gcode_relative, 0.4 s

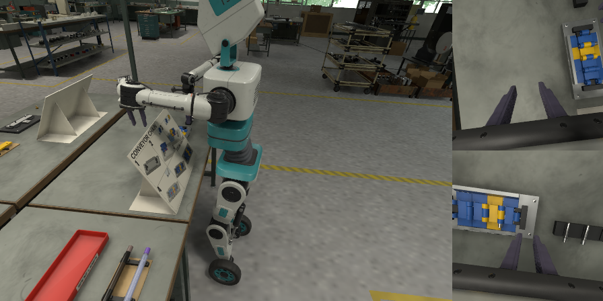R 351 -211 68, 1 1 -100, 15 -99 0, 26. L 556 -2 113, 4 -26 -96, -99 -16 0, 51. Base. Camera -179 1039 736, 19 -82 -55, -97 -25 5

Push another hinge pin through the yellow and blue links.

T1 G91 G1 X8.4 Y-104.1 Z-2.3 A0.0 B0.2 C0.6 S25.8
T2 G91 G1 X0.0 Y-0.2 Z-0.4
